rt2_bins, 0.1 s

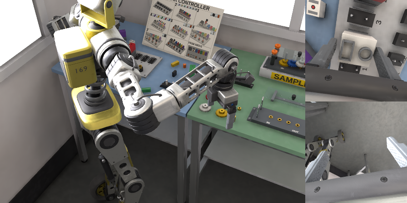R 290 -475 352, 0 0 -100, 0 -100 0, 110. L 227 518 62, 13 -16 -98, -78 -62 -1, 70. Base. Camera -230 -1254 1232, 26 70 -67, 92 -38 -4

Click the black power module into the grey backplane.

0 128 128 128 128 128 128 0 128 128 128 128 128 128 92 128 128 128
